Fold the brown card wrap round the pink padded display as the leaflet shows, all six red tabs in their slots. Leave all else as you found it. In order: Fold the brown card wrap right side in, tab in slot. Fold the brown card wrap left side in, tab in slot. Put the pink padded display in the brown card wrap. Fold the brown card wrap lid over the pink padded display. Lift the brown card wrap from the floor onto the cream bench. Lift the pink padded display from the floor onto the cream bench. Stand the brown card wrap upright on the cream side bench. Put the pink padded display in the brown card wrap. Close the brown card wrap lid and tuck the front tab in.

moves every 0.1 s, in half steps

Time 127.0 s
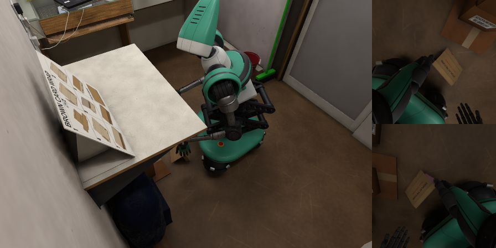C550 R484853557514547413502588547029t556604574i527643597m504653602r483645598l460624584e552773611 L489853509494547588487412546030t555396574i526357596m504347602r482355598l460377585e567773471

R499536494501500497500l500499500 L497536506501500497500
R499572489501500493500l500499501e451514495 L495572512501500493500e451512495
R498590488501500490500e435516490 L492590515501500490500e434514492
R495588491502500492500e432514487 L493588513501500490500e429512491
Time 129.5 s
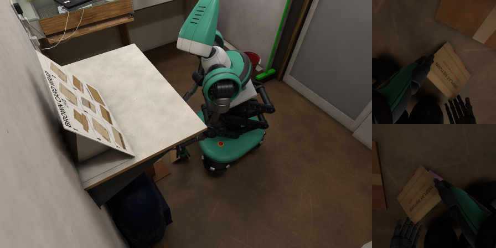C550 R485887544519546413511587549030t556604574i527643597m504654601r483645598l460623585e524777596 L489888522499546589478413545030t555396574i526357596m504347602r483355597l460377585e535777480

R501500497 L500498504
R502500495m501499501 L499500507
R502500492 L499500507
R502498492m500498503 L499498507
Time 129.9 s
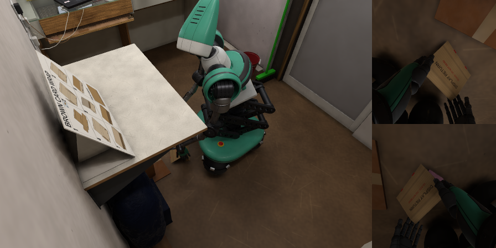C550 R485887543519547413511586549030t556604574i527643597m505656599r483645597l460623585e524777596 L488888523499547588478414545030t555396574i526357596m505345600r482354597l460377585e535777480

R501498493m500497504 L499498507
R501500493 L499498507m499502503
Rm500497503
Rm499497504 Lm499504505r500502502
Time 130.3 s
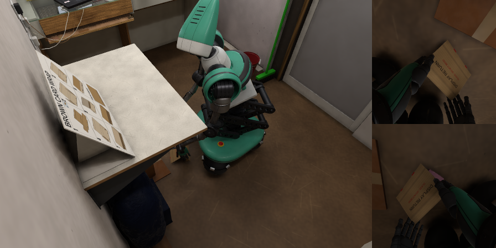C550 R485887543519547414511586550031t556604574i527643597m505656598r482645597l460623585e523777595 L489888523500547588478414546031t555396574i526357596m505344599r482354596l460377585e535777480

R501498497m499495505
Rm499494506r500499501 Lm499505505r501503503
Rm499495506 Lm499505505
Rm499494507
R500498496 Lm499505506
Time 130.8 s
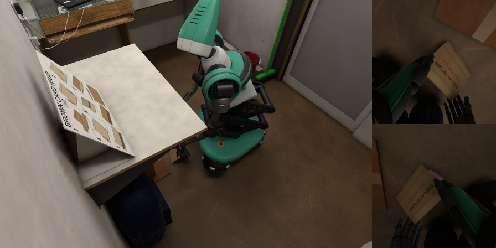C550 R485887543519547414511586550031t556604574i527643597m505656599r482645597l460623585e524777595 L489888523500547588478414546030t555396574i526357596m505345600r482355597l460377585e535777480

R500494496m499492509 L498494505r501502502
R501484493m499492509 L498484505
R502468495m499491509 L498468505m499506507r502502503
R503452494 L498452505r502502503
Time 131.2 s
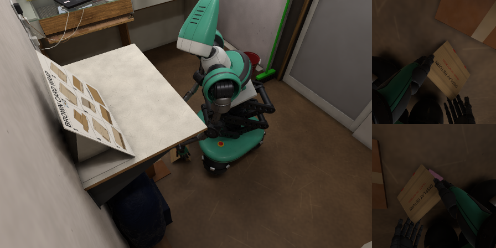C550 R485884543519548414511586550030t556604574i527643597m504655600r482645598l460623585e527777598 L488885523500548588478414546031t555396574i526357596m505345600r482356598l460377585e539777479

R502438495m500491509 L498440505m499507508
R501430493m501491509 L500432504r502501501
R501434493 L501434506r502500500
R501448493m501492509 L501446506
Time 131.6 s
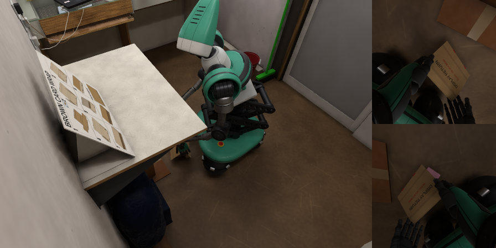C550 R485871543519548414511586551029t556604574i527643597m504653601r482645598l460623585e535777605 L488872523500548588478414547031t555396574i526357596m505345600r482357599l460377585e549777474

R502466492 L498466505m498508509r502499499
R502484495m500491510 L498484505
Rm500491509
hold
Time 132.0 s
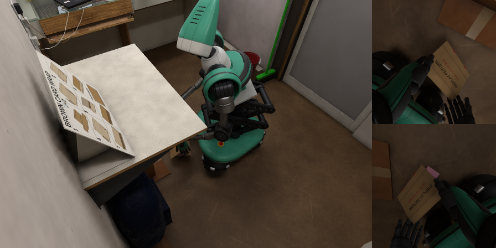C550 R485867543519548414511586550030t556604574i527643597m504653602r482645598l460623585e537776606 L488868523500548588478414546031t555396574i526357596m505344599r482356598l460377585e551776472

R501498493 Lm497509510r501499499
R501478493495500503500 L499478507504498503500
R501442493495500507500 L499442507502498508500m497510510
R504414495493502513500 L502414508500500513500r502499499
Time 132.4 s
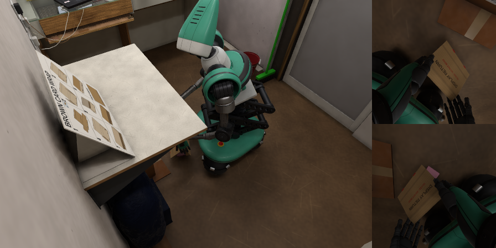C550 R485862543518548414509586550029t556604574i527643597m504653602r482645598l460623585e540776608 L488863523498548588480414547031t555396574i526356596m505344599r482356598l460377585e555776471

R507404496494502515500 L504406507502500517500m498511511
R506406494493500513500m500492509 L504406507504500516500m498512512
R504406495492500514500 L502406508503500514500r502499498
R504406495492500514500 L502406508503500514500r502498498
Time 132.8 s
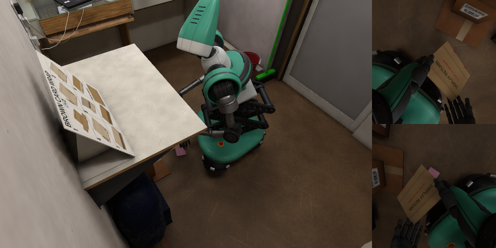C550 R486843543513549414500587549030t556604574i527643597m504654601r482645598l460623585e549772615 L489844524494549587489413548030t555396574i526356596m504346601r482355598l460377585e566772467

R504406495492500514500m501492509 L504408507504500516500m498511511r502499498
R503412494493500513500m501492508 L505412509504500516500
R506418494493500513500m501493508 L502418508503500514500r499501501
R504430495492500511500 L500430509504500511500
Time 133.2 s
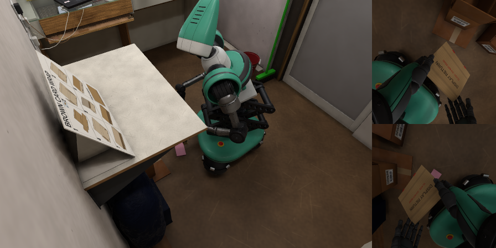C550 R486825543508549413491587549030t556604574i527643597m505655600r482645598l460623585e555768620 L489826524489549586498413549029t555396574i526356596m503348603r484354596l460377585e573769464

R504442495493500508500m500490510 L501442506505500509500
R503460494494500506500 L501460506506500506500m501509509
R502478492 L501480506
Rm499490510
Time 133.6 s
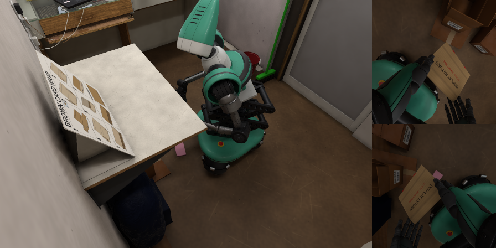C550 R486817543505549413487587548030t556604574i527643597m505654601r482645598l460623585e558767621 L489818524487549586502413549030t555396574i526356596m503347602r483354597l460377585e575767463

Lm501509509
R502498495m499489511 Lm501509509
R502496495 L499496507m501509509r500501501
R502490495m500489511e505492497 L499490507504500503500m501509509e503492505
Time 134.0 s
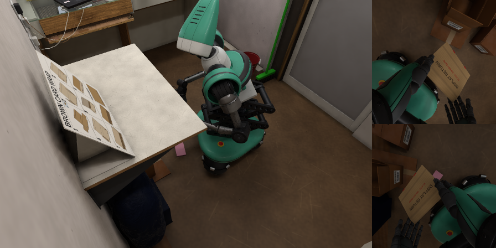C550 R486816543505549413487587548030t556604574i527643597m504654601r482645598l460623585e558767621 L489818524487549586502413549030t555396574i526356596m504347602r483355597l460377585e575767463

R501482493494500501500e509484491 L497480506e507484512
R499474494e511476487 L497472506m501509509e507476517
R501468493e510470485 L499468507e508470519
R501462493e510464485 L499462507505500502500e508462519
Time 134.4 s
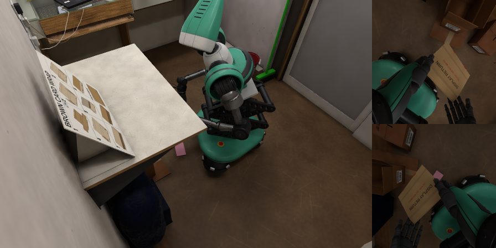C550 R486810543505549413486587548030t556604574i527643597m504654601r482645598l460623585e559762619 L488812524486549586503413550030t555396574i526356596m505347602r483355597l460377585e576763466

R501456493m501489511e510458485 L499456507e507456517
R503452494e510454485 L499450507e507454517
R503446494496498500500e511452487 L499446507m499509509e507452517
R502448492e509452488 L501448506e506452515
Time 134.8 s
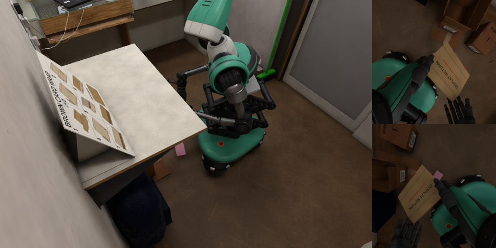C550 R485801543505549413486587547030t556604574i527643597m504654601r482645598l460623585e561753617 L488802524485549586504413550030t555396574i526356596m505347602r483355597l460377585e577754469

R501452493m500489512e508452489 L501452506e505452513
R502458495e508452489 L502458508e504452511
R502456495m500488512e508452489 L499456507e504452511
R502454492e509452491 L499454507e504452511
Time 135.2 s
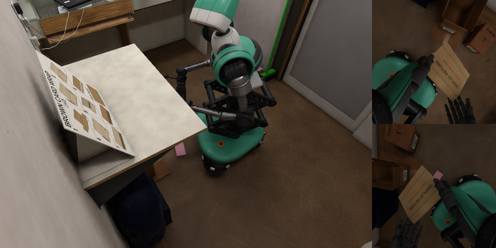C550 R485791543505549413485587547030t556604574i527643597m504654602r482645598l460623585e562743614 L488793524486549586504413550030t555396574i526356596m505347602r482355597l460377585e578744471

R502458492m500488511e507452492 L499456507e504452511
R503460494m500490509e507452492 L500458509m499509510e504452511
R503456494m500490510e509452491 L500456509e504452511
R505456493m500490509e507452492 L501456506e503452510
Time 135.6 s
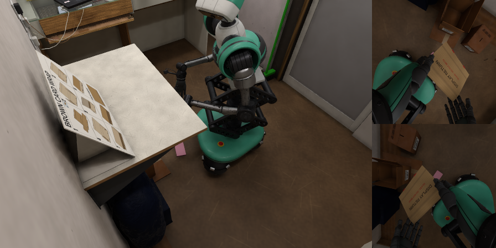C550 R485781543505549413485587548029t556604574i527643597m504653602r482645598l460623585e563733613 L488782524486549586504413550030t555396574i526356596m504346601r482355597l460377585e578734473

R504456491e507452492 L501456506m499509509e505452509
R502458492e507452492 L501458506m499508509e503452510
R503456494e507452492 L500456509e504452511
R503458494m500490510e507452492 L500458509e503454510
